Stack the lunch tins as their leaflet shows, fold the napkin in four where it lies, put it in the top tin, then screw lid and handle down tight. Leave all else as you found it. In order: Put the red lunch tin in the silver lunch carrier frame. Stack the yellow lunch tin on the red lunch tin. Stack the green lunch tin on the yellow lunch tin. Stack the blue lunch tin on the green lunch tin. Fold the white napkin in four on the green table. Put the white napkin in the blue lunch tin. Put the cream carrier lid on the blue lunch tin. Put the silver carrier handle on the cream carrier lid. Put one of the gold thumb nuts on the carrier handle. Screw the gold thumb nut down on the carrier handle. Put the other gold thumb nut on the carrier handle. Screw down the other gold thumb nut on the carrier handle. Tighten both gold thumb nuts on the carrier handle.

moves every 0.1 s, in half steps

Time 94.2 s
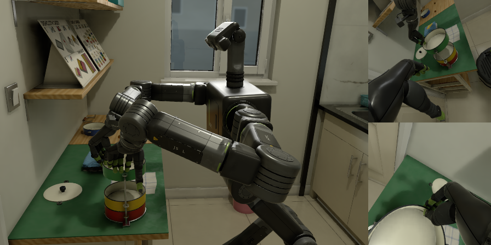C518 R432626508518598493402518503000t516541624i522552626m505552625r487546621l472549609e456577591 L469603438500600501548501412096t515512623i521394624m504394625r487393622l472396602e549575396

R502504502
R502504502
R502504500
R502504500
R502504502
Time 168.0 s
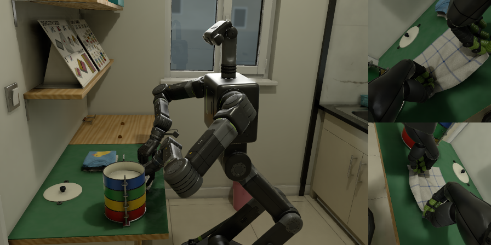C518 R465667581500600500436500423000t515539623i519551625m505546625r488547622l472549609e475600677 L465673547499600501600501499000t517449619i521438624m505447624r487445622l472443609e504618468

Li500516494r500501500
Ll500501500
Li499517494m500508496
Lr500501500
L506504499t501482490
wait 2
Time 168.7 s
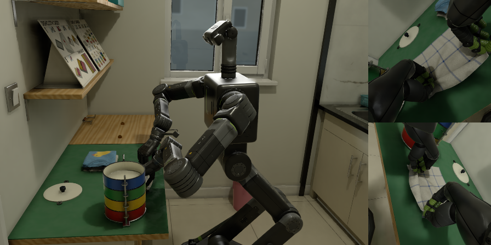C518 R465667581500600500436500423000t515539623i519551625m505546625r488547622l472549609e475600677 L465673547499600501600501499000t517449619i521438625m504448624r487447622l472444609e504618468

L504504498t502482489l500501500
L504500498
L504494498
L502488498i500518494
L500482500
L500482500t502481489m500508497r500501500
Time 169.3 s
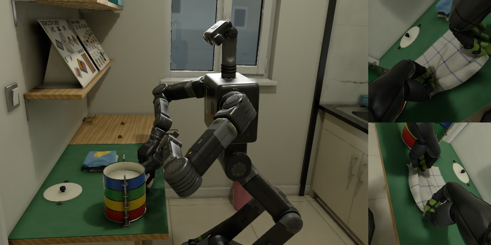C518 R465667581500600500436500423000t515539623i519551625m505546625r488547622l472549609e475600677 L465671547500600500600500499000t518449620i522439625m504449624r487447622l472445609e503617468

L500482500
L498484500r500501500l501501500
Lt501480489i498518493m501505498r500501500
L500496500
Lt501480488r500501500l500501500
Li498519493
hold
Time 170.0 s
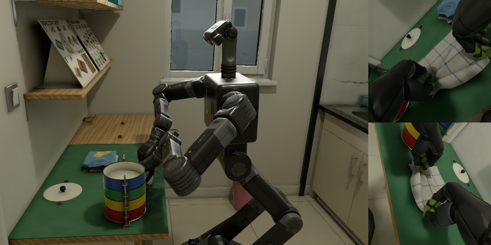C518 R465667581500600500436500423000t515539623i519551625m505546625r488547622l472549609e475600677 L465668547500600500600500499000t518449620i521438625m504453623r487449622l473447609e503616468

L502502500
L502506498
L502512498
L502514498
L502512500
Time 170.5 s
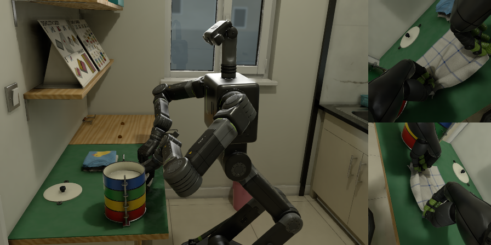C518 R465667581500600500436500423000t515539623i519551625m505546625r488547622l472549609e475600677 L465670547500600500600500499000t518449620i521438625m504453623r487449622l473447609e504617468

L502510500
L502506500
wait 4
L502500500
hold
hold
hold
Lt501487492i499515494m500500499r500497500l499497501
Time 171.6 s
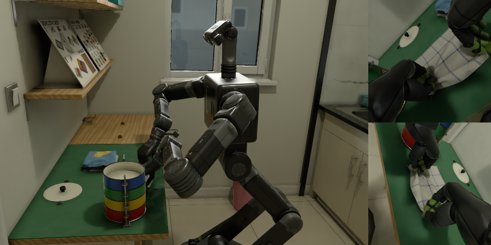C518 R465667581500600500436500423000t515539623i519551625m505546625r488547622l472549609e475600677 L465672547500600500600500499000t518449620i521438625m504453623r487449622l472447609e504618468

Lt498507501i500502498m500487502r500491500l497488501
Lt497528504i500489500m500480502r500480500l499482501
Lt497534505i500487501m500474503r501484500l501483500
Lt498528503i500487501m500481501r501490500l501489499
Lt500512501i500495500m500490501r500492500l501492499
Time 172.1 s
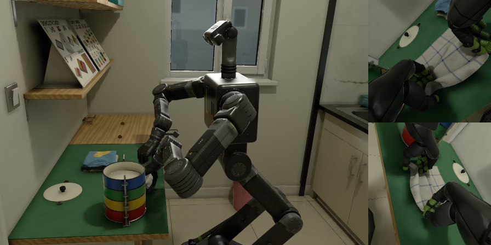C518 R465667581500600500436500423000t515539623i519551625m505546625r488547622l472549609e475600677 L465672547500600500600500499037t515479624i521426626m504428625r488430622l472427610e504618468

Lt500503500m500497500
hold
Lt500499500
hold
L500500500
hold
L502502500
hold
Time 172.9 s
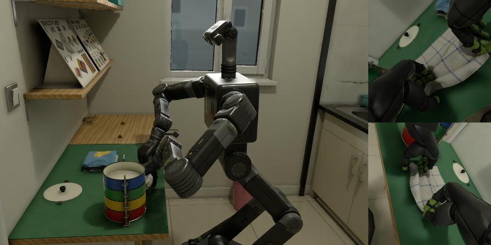C518 R465667581500600500436500423000t515539623i519551625m505546625r488547622l472549609e475600677 L465672547500600500600500499042t515482624i521425625m504425625r488424622l472422609e504618468

L502502498
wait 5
Lm500500501
Li501500500
hold
hold
L502496500
L502490500i499500500
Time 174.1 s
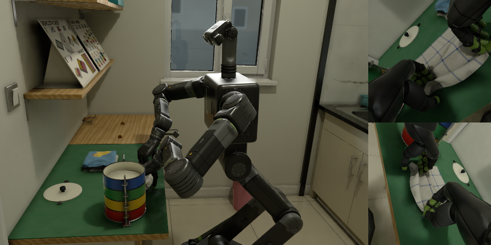C518 R465667581500600500436500423000t515539623i519551625m505546625r488547622l472549609e475600677 L465672547500600500600500499042t515482624i522425625m504424626r488424622l472422609e504618468

L500484500
L500482500
L500488500m500500499
L500494500
hold
hold
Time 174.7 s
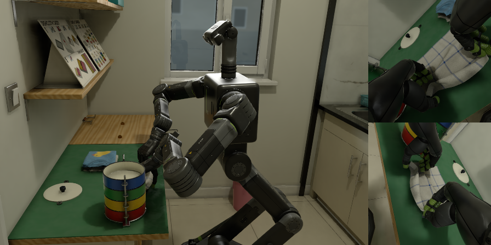C518 R465667581500600500436500423000t515539623i519551625m505546625r488547622l472549609e475600677 L465670547500600500600500499042t515482624i521425625m504425625r488424622l472422609e504617468

hold
L502498498t500495500i500504500m500504500r500505500l500504500
L503498494500502500500l500505500
L505500491t500495500i500505500m500504500r500505500
L507500489500502500500t500497499i500502500m500501500l501503500
L507500489500504500500t501486497i500507499m500503500
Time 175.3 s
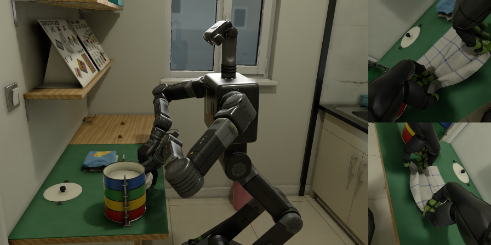C518 R465667581500600500436500423000t515539623i519551625m505546625r488547622l472549609e475600677 L466670545500600500600500498031t515475624i521430625m504429625r488430622l472428609e505617466

L508502487t500498500i500501500m500501500r500502500l500503500
L508506487500504500500t501490498i500506499m500503499r500505500l500505500
L509508491t499507501i500498500m500501500r500500499l500499500
L506506497t499506501r500498500l500498500
L504506498i500496501m500499501
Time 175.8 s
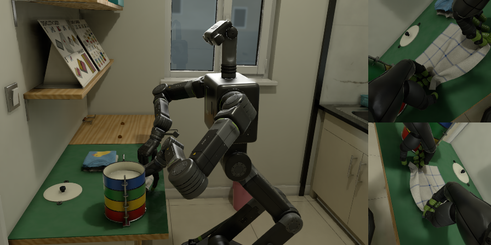C518 R465667581500600500436500423000t515539623i519551625m505546625r488547622l472549609e475600677 L467671543500600500600500496027t515474624i521432625m504431625r488431621l472429609e508616463

hold
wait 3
Lt500497500i500503500m500503500r500503500l500503500
Lt500495500i500505500m500505500r500505500l500505500
Lt500495500i500506500m500505500r500505500l500505500
Lt500496500i500506500m500505500r500505500l500506500
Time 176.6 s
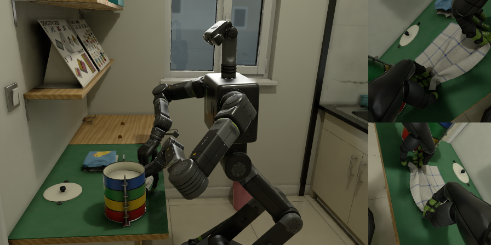C518 R465667581500600500436500423000t515539623i519551625m505546625r488547622l472549609e475600677 L468672543500600500600500496021t515471624i521435626m504435625r488434622l472433609e508616463

Lt500496500i500506500m500505500r500505500l500506500
Li500506500m500505500r500505500l500506500
Lt500496500i500506500m500505500r500506500l500506500
Lt500496500i500506500m500505500r500506500l500506500
Lt500496500i500506500m500505500r500506500l501506500
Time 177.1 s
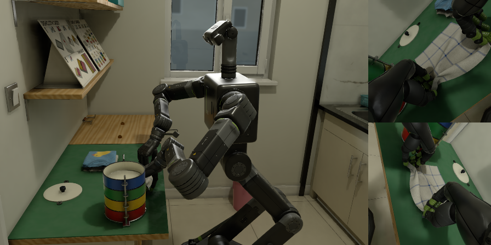C518 R465667581500600500436500423000t515539623i519551625m505546625r488547622l472549609e475600677 L467672543500600500600500496007t515466624i521444626m504443626r488443622l472442609e508616463

Lt500496500i500507499m500506499r500506500l501506500
Lt500496500i500507499m500506500r500506500l500506500
Lt500495500i500506499m500505500r500506500l500505500
Lt500494500m500506500
Lt500495499i500502499m500504499r500503499
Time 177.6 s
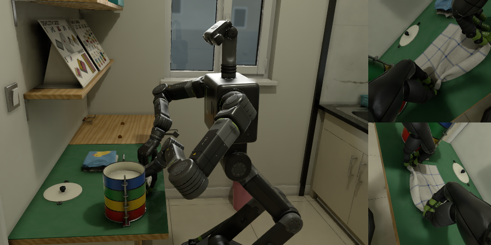C518 R465667581500600500436500423000t515539623i519551625m505546625r488547622l472549609e475600677 L468672543500600500600500496000t515464625i521450626m504448627r487451622l472450610e508616463

Lt501484495i499508497m500506497
L502496500t503473489i498514494m501509495
L500494500t504466484i498517492m501511494
L502490500
L502486498
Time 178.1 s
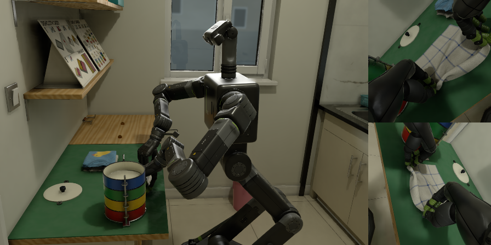C518 R465667581500600500436500423000t515539623i519551625m505546625r488547622l472549609e475600677 L468671543500600500600500496000t514462625i522450626m504453625r487453621l472451610e508616463

L504482500
L502482504
L501482506
L502484504
L502488500e492492501
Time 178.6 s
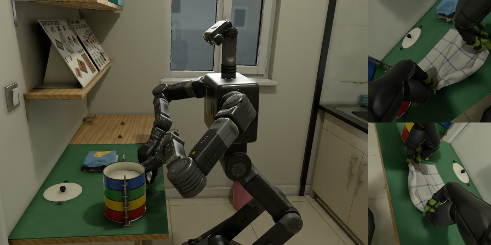C518 R465667581500600500436500423000t515539623i519551625m505546625r488547622l472549609e475600677 L468667543500600500600500496000t514461625i521450626m503453625r487453621l472451610e507615464

L502494500
hold
hold
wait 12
R500494500 L500496500498502500500
R500490502498498500500 L500492502496504500500
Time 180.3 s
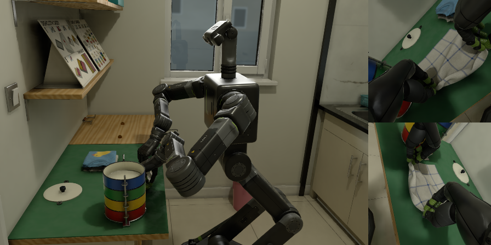C518 R465667581500600500436500423000t515539623i519551625m505546625r488547622l472549609e475600677 L468666543501600499600499495000t514461625i521450626m503453625r487453621l472451610e506614463

R500484504496496500500 L500484502494506499500
R499478506494496499500 L500478504492510499500
R499472508494496499500 L500472504490512499500
R497468508494494499500 L498470504488514499500
R495468507494494499500e506470517 L498470504488514499500
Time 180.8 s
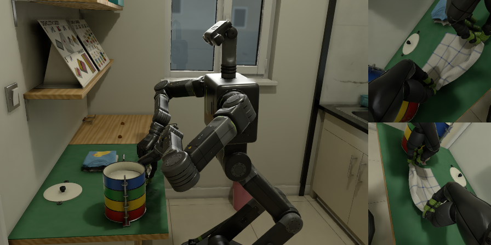C518 R464661583500600495440496420000t515539623i519551625m505546625r488547622l472549609e477596681 L467660544501600491599498485000t514461625i521450626m503453625r487453621l472451610e502611465

R495466505494494499500 L498472504488514497500
R495466505494496499500 L498472504488514497500
R496468503494496499500 L498470504488514497500
R492470503 L496470503488514497500
R490470503498496500500 L494468503488514497500
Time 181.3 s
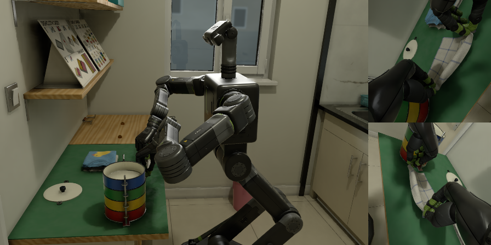C518 R463653584501600491443493418000t515539623i519551625m505546625r488547622l472549609e478590685 L466653545502598481596493473000t514461625i521450626m503453625r487453621l472451610e496606468

R489470505498498500500 L494470503488514497500e476470511
R491468505 L494470503488512497500
R492468503498500500500 L494470501488512497500t505469486
R492468501 L494468501491512495500
R492470501 L494470499491512495500
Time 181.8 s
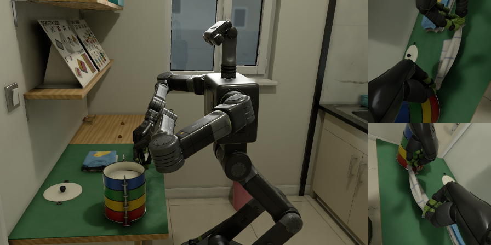C518 R460645585501599489443492418000t515539623i519552625m505546625r488547622l472549609e479585687 L464646545503596471592486464000t514461625i521449626m503453625r487453621l472451610e491599470

R492472499 L496474500490510497500
R494480499 L498480500494508497500
R496488500 L498488500496504498500
R500492498
hold
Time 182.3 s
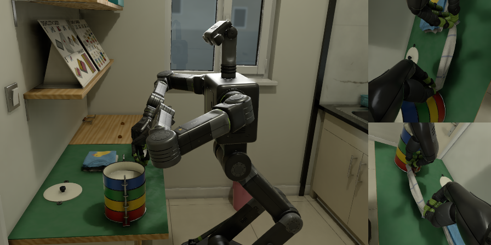C518 R458642585501599489443492418000t515539623i519552625m505546625r488547622l472549609e479582687 L463642545504594467590482460000t514461625i521449626m503453625r487453621l472451610e488596472

hold
hold
R502500502 L506498501
R503500506 L512498503
R507500511 L517498510
R508502513 L518500514
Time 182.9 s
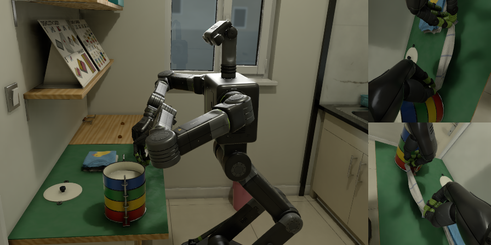C518 R459642586501599489443492418000t515539623i519552625m505546625r488547622l472549609e480582688 L466642546504594467590483460000t514461625i521449626m503453625r487453621l472451610e488596473

R508506513 L520504517
R509510511 L522508515500502500500
R509512509e507500507 L525512511502502500500
R509516507 L523516507504502500500
R508516503 L520520502
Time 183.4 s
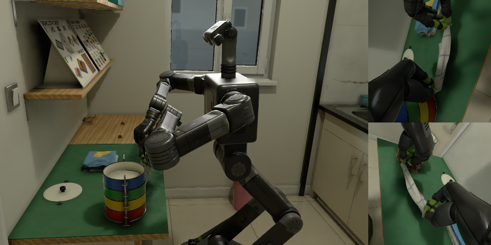C518 R461645589501599489443492418000t515539623i519552625m505546625r488547622l472549609e482583690 L470645549503595468590483459000t514461625i521449626m503453625r487453621l472451610e487599476

R506518501 L520524500504502500500
R506518501 L520524498
R506518501 L520524498504502498500e511510491
R506518503502498500500 L518522498504502498500
R506518503 L516522500504502500500
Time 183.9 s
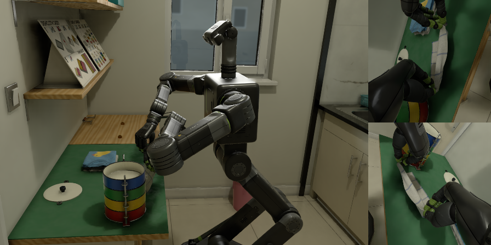C518 R462651589502599490444492418000t515539623i519552625m505546625r488547622l472549609e483586690 L475652550503596471589484457000t514461625i521449626m503453625r487453621l472451610e490603474

R506516501 L516522500504502500500
R506514501 L514520500
R504510500500500502500 L510514499
R504506500 L508508499
R504502500 L506502499502502500500
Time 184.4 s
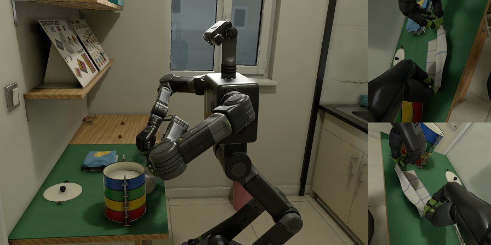C518 R463654589501599490444492418000t515539623i519552625m505546625r488547622l472549609e483588690 L478656550502596473589485456000t514461625i521449626m503453625r487453621l472451610e492606473

hold
L502500498500500500500
L500498498
L500498498
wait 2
R496500498 L500500498500502498500
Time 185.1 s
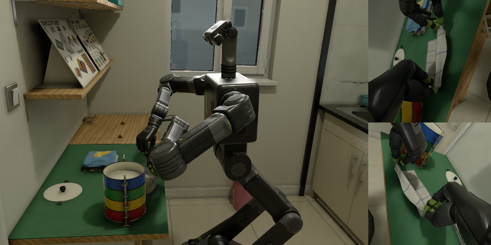C518 R463654590501599490444492418000t515539623i519552625m505546625r488547622l472549609e483588690 L478656550502596473589485456000t514461625i521449626m503453625r487453621l472451610e492606473

R493500493 L498502498498506498500
R487502490 L492502497497512496500
R481504488 L489502495495516493500
R476504485 L487502494493520491500
R474504485500500498500 L489504495491522491500
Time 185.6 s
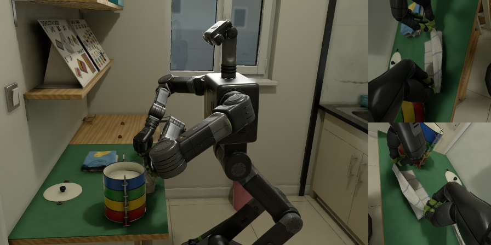C518 R460655587501599490444492418000t515539623i519552625m505546625r488547622l472549609e481589688 L476657549504595470584481449000t514461625i521449626m503453625r487453621l472451610e492604472

R474504485500500496500 L487506492491522489500
R474506485501500494500 L485506492493522489500
R474508485503500490500 L481508490493520489500
R473510487504498486500e471480470 L477510489493518489500
R471512488504498482500 L477510489493512487500e494484501
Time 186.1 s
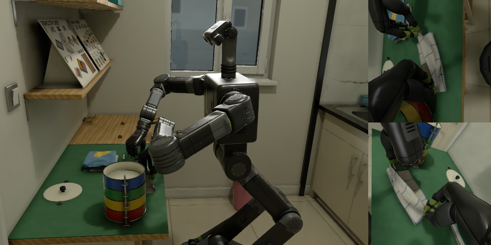C518 R452657583509599491444498417000t515539623i519552625m505546625r488547622l472549609e475587681 L471659547507592461569468435000t514461625i521449626m503453625r487453621l472451610e490600471

R469512488507498479500 L477510489495508487500
R471512488507496479500 L477510489497504492500
R475516489504496482500 L477514489499500494500
R477518491503498488500 L479518489498500496500
R481520490t503517492 L481518492500500498500
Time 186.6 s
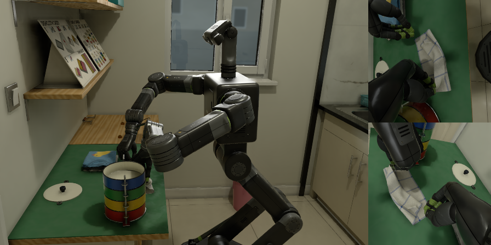C518 R446662581525597496447510416000t515544622i519551625m505544624r488547622l472549609e468584673 L465663544513590458564460434000t514461625i521449626m503453625r487453621l472451610e490599472

R483520492500500498500 L485518492
R508492503 L508492501
R515484506500500502500m499500498r500504500l501503500
L509488505
hold
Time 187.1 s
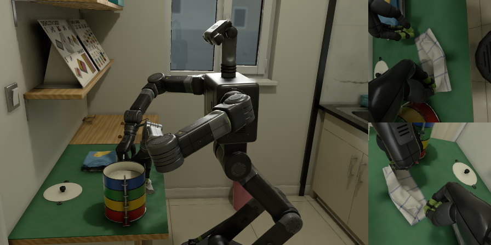C518 R445662581525597496447510416000t515545621i519551625m504545623r488549622l473552609e468585672 L465663544513590459564461434000t514461625i521449626m503453625r487453621l472451610e490599472

hold
hold
R504498500500502502500t503513494i501489495m500501500r500502500l499502501
R508498499502504504500t501500499i501502499m500510501r500509500l499509501
R512500497503506508500t500482503i501511500m499522504r500520500l498518501
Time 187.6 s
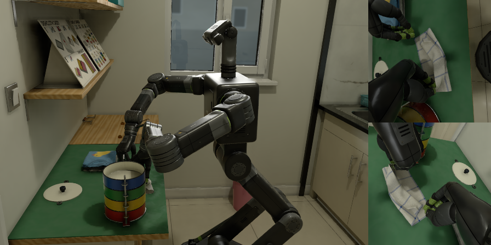C518 R446662581524597496446510417000t515546621i521552625m504548623r488553622l472555610e468585672 L465663544513590459564461434000t514461625i521449626m503453625r487453621l472451610e490599472

R517502492503508512500t500474503i501520500m499525503r500521500l499519500
R519504490502510514500i500519501m500515501l501514499
R519504490502512514500i500512500m501509499l502508499
R519506492502512514500e502518498
R517506492502510514500m500503500
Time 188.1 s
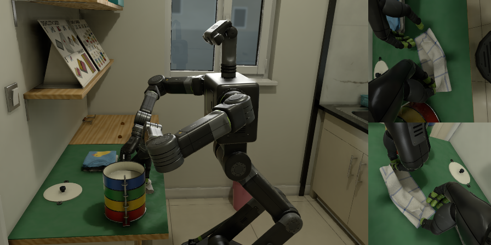C518 R449664579512599497437505422039t515520624i521574625m504573625r488574622l473576609e469588673 L465663544513590459564461434000t514461625i521449626m503453625r487453621l472451610e490599472

R515510494503508512500
R513514495501506510500
R508518499
R506518499
R502516498
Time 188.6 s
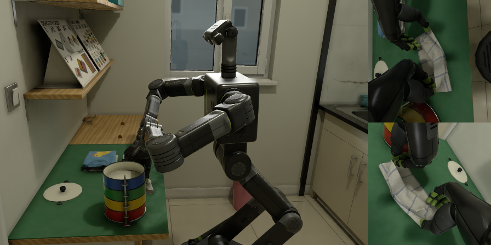C518 R451668578505600497434501425040t515519624i521574625m504574625r488574622l473577609e469593672 L465663544513590459564461434000t514461625i521449626m503453625r487453621l472451610e490599472

R502514498
R502510500
R502506500
hold
hold
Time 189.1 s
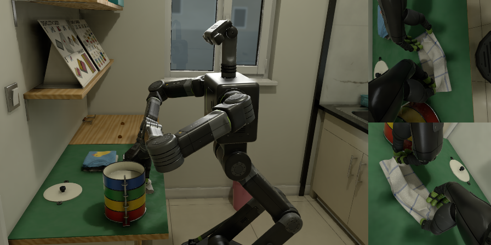C518 R451671577505600497434501425040t515519624i521574625m504574625r488574622l473577609e470595671 L465663544513590459564461434000t514461625i521449626m503453625r487453621l472451610e490599472

hold
Rt500505500i500495500m500495500r500494500l500495500
Rt500510500i500490500l500490500
R500500500t500504500i500496500m500495500r500494500l500495500
R500502500t500503500i500495500m500495500r500495500l500495500
R502504498i500499500m500498500r500496500l500497500
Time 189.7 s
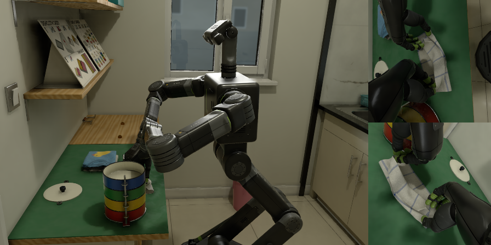C518 R451671578505600497434501425026t515526624i521566625m504567625r488566622l473568609e470595671 L465663544513590459564461434000t514461625i521449626m503453625r487453621l472451610e490599472

Rt501508498i500495499m500498499r500495500l500495500
Rt501518495i500490497m500496498r500496500l500496500
Rt502524492i499487496m500494498l500497500
Rm500494498r500498500l500498500
Rt501509497i500495499m500496499r500497500l500497500
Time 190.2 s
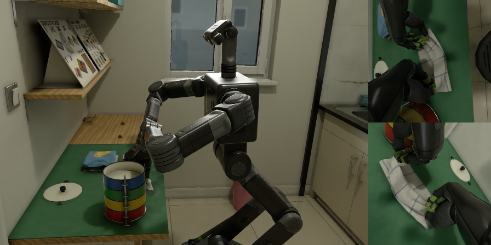C518 R451672577505600497434501425000t516544619i520557623m504560623r488561622l472562609e470596671 L465663544513590459564461434000t514461625i521449626m503453625r487453621l472451610e490599472

Rt502511496i500492498m500496500l500497500
Rt502516493i500488496m500495499r500497500l500497500
Rt502517492i499486495m500495499r500497500l500497500
Rt502518492i499485495m500495499r500496500l500497500
Rt503517491i499484494l500497500
Rt503518491i499482493m501496499r500497500l500497500
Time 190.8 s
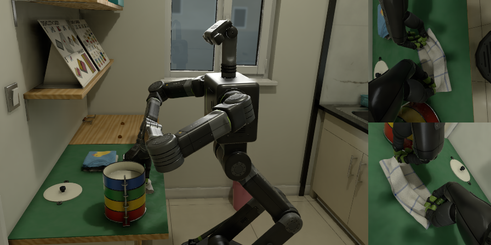C518 R451672577505600497434501425000t516547620i521558625m504555623r488556622l472558609e470596671 L465663544513590459564461434000t514461625i521449626m503453625r487453621l472451610e490599472

Rt503518491m501495499r500497500l500497500
hold
Ri498481492m500495498l500498500
Rt503519490i498480492r500498500
Rm500495497
Rm500494498l500499500
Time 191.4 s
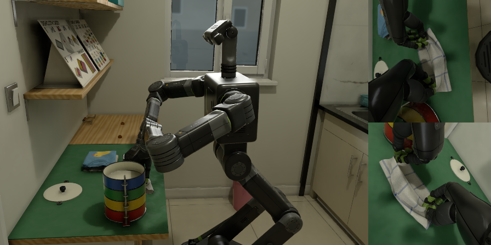C518 R451672577505600497434501425000t516550619i526553624m504554623r488551622l472554609e470596671 L465663544513590459564461434000t514461625i521449626m503453625r487453621l472451610e490599472

Ri494485494
hold
Rt504518491i494484493r500499500l501499500
Rm501493497
Ri497482492r500499499l500498500
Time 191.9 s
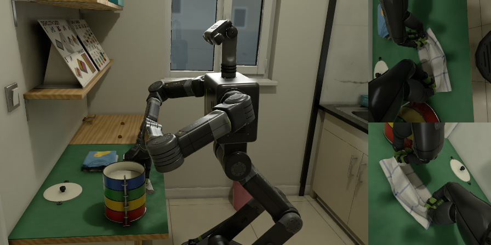C518 R451672577505600497434501425000t512551619i520556626m502556625r488550622l473552609e470596671 L465663544513590459564461434000t514461625i521449626m503453625r487453621l472451610e490599472

Rt506518490i500480491r500499499
Rm502490496r500499500
Rt505518490i496481492
Rr500499500
Rt508518490i501480491
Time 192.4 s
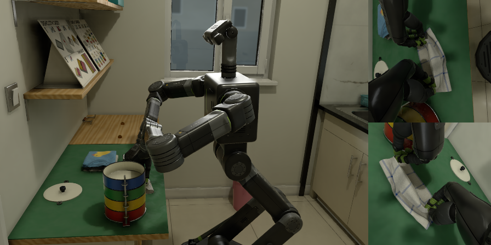C518 R451672577505600497434501425000t510552619i518555626m502558627r488549622l472551609e470596671 L465663544513590459564461434000t514461625i521449626m503453625r487453621l472451610e490599472

Rt509519490i502479491m503487494r500499500l500499500
hold
Ri501479491
hold
hold
hold
hold
hold
hold
hold
hold
hold
Rr500499500
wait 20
R500496500 L500500498498502502500
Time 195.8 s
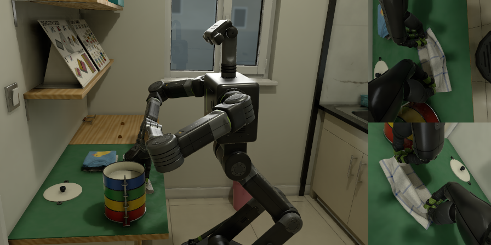C518 R451672577505600497434501425000t512552619i521554626m504558627r488547622l472550609e470596671 L465663544513590459564461434000t514461625i521449626m503453625r487453621l472451610e490599472

R498494500 L498500498
R494490499500500496500 L494500497497502506500
R492486499501498494500 L491500495497504508500
R490484497499498492500 L491502495497504508500
R488484497499498492500 L491504493497504506500
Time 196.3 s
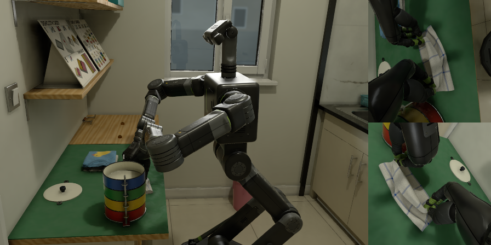C518 R449669577510599497435504424000t511552619i521554626m504558627r488547622l472550609e468593671 L462664543507589456564462433000t514461625i521449626m503453625r487453621l472451610e490599472

R486486496499498494500 L491506493498504502500
R485486494499498494500e489476489 L491508493498504500500
R485492494 L491508495
R485494492500498498500 L490508497500504500500
R485502494 L490508497
